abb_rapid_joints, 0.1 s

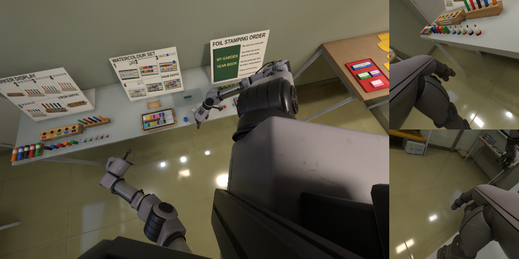R joints -45 51 108 83 -38 -68, 182 -390 37, -5 2 -100, 55 83 -1, 51, tips 15 3 124, 25 94 126, 5 44 74, -11 40 66, -27 37 59. L joints 34 -17 40 154 40 -160, 622 -24 60, 0 0 -100, -100 0 0, 96, tips 15 12 123, 26 -105 124, 5 -106 125, -16 -106 122, -40 -102 103. Torso joints 653. Base. Camera 170 -51 888, 6 -31 -95, -98 -19 0
T_ROB_R: MoveAbsJ [-44.7,51.2,108.2,83.0,-37.9,-68.1], vmax, fine, tool0;
T_ROB_R: g_MoveTo 51.0;
T_ROB_R: Set_thumb [15.0,2.9,124.4];
T_ROB_R: Set_index [24.8,94.2,126.0];
T_ROB_R: Set_middle [5.0,43.6,74.0];
T_ROB_R: Set_ring [-11.3,40.2,65.8];
T_ROB_R: Set_little [-27.0,37.4,59.3];
T_ROB_L: MoveAbsJ [34.5,-16.7,39.9,153.7,40.4,-160.1], vmax, fine, tool0;
T_ROB_L: g_MoveTo 96.0;
T_ROB_L: Set_thumb [15.0,12.0,123.1];
T_ROB_L: Set_index [25.9,-105.4,124.4];
T_ROB_L: Set_middle [5.0,-106.2,125.3];
T_ROB_L: Set_ring [-16.1,-106.3,121.7];
T_ROB_L: Set_little [-39.7,-102.0,103.2];
Set_torso [653.1];
Set_base [0.0,0.0,0.0];

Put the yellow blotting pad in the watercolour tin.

T_ROB_R: MoveAbsJ [-50.7,51.8,109.5,75.3,-23.3,-49.7], vmax, fine, tool0;
T_ROB_R: g_MoveTo 37.0;
T_ROB_R: Set_thumb [14.9,13.9,124.4];
T_ROB_R: Set_index [23.8,84.2,126.0];
T_ROB_R: Set_middle [5.0,43.6,73.9];
T_ROB_R: Set_ring [-11.4,40.0,65.6];
T_ROB_R: Set_little [-27.2,37.3,59.4];
T_ROB_L: MoveAbsJ [34.4,-16.7,40.1,153.7,40.4,-160.2], vmax, fine, tool0;
Set_base [0.1,-0.1,0.0];
